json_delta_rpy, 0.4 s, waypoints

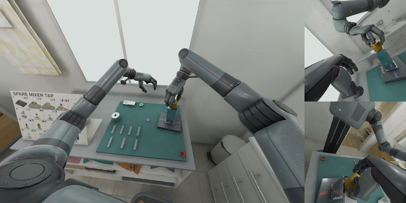R 568 10 208, -1 0 -100, -84 54 0, 49, tips 17 14 123, 27 79 125, 6 80 125, -13 40 66. L 660 177 204, 13 -32 -94, -35 87 -35, 47, tips 17 -15 124, 26 -78 125, 6 -78 125, -13 -41 66. Base. Head 15 43. Camera 131 21 600, 71 19 -68, 26 -97 0

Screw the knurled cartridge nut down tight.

{"right": {"position": {"x": 0.5, "y": 0.6, "z": -0.2}, "rotation": {"roll": -0.1, "pitch": 0.0, "yaw": -1.0}, "grip": 0.44, "thumb": {"thumb_x": 0.0, "thumb_y": 5.0, "thumb_z": 0.0}, "index": {"index_x": 0.0, "index_y": -5.0, "index_z": 0.0}, "middle": {"middle_x": 0.0, "middle_y": -5.0, "middle_z": 0.0}, "ring": {"ring_x": -0.2, "ring_y": 0.1, "ring_z": -0.6}}, "left": {"position": {"x": 0.2, "y": 0.6, "z": -0.3}, "thumb": {"thumb_x": 0.1, "thumb_y": 0.0, "thumb_z": 0.0}, "index": {"index_x": 0.2, "index_y": 0.0, "index_z": 0.0}, "middle": {"middle_x": 0.0, "middle_y": 0.6, "middle_z": 0.0}, "ring": {"ring_x": -0.2, "ring_y": 0.0, "ring_z": 0.1}}}
